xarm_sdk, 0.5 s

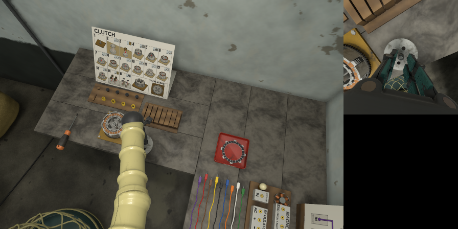R 764 -316 66, 0 0 -100, -57 -82 0, 27. Base. Camera 543 -581 1071, 37 17 -91, 41 -91 0
arm.set_servo_cartesian([764.4, -315.9, 66.1, -179.9, 0.1, -35.0])
arm.set_gripper_position(203)
base.move(0.0, 0.0, 0.0)

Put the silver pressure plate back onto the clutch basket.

arm.set_servo_cartesian([761.9, -315.4, 29.5, -180.0, 0.1, -35.0])
